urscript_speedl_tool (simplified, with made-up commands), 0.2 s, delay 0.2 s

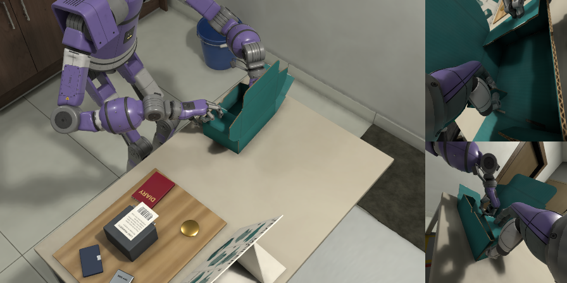R -49 1365 1197, 47 88 9, 86 -47 19, 65, tips 15 7 124, 24 86 125, 7 86 125, -10 41 66. L 136 1414 1277, 20 98 2, -1 -2 100, 0, tips 16 -35 107, 20 -49 106, 7 -46 60, -10 -43 55. Base. Camera 2246, -2 78 63, 100 3 0

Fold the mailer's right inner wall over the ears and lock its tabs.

right: speedl(in_tool([-0.070, 0.019, 0.013, -0.05, 0.32, -0.58]), a=5)
right: rq_move(86)
right: set_thumb([0.000, 0.000, 0.000])
right: set_index([0.000, 0.000, 0.000])
right: set_middle([0.000, 0.000, 0.000])
right: set_ring([0.000, 0.000, 0.000])
left: speedl(in_tool([0.000, 0.000, 0.000, 0.00, 0.00, 0.00]), a=5)
left: rq_move(255)
left: set_thumb([0.000, 0.000, 0.000])
left: set_index([0.000, 0.000, 0.000])
left: set_middle([0.000, 0.000, 0.000])
left: set_ring([0.000, 0.000, 0.000])
set_base([0.000, 0.000, 0.00])
